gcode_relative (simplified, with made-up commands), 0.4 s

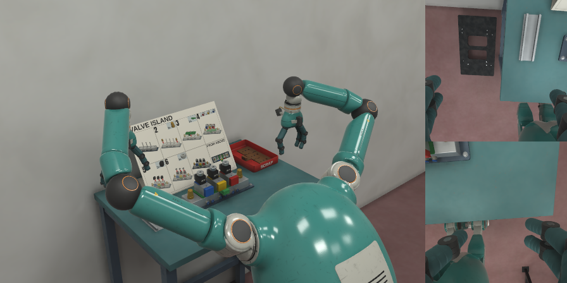R 346 -258 204, 0 0 -100, -3 -100 0, 69, tips 0 -44 146, 12 43 147, -12 42 147. L 470 346 261, 0 0 -100, 0 -100 0, 126, tips 0 75 145, 12 -74 147, -12 -74 147. Base. Camera -750 920 1007, 72 -54 -44, -61 -79 -3

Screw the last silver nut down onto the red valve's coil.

M2
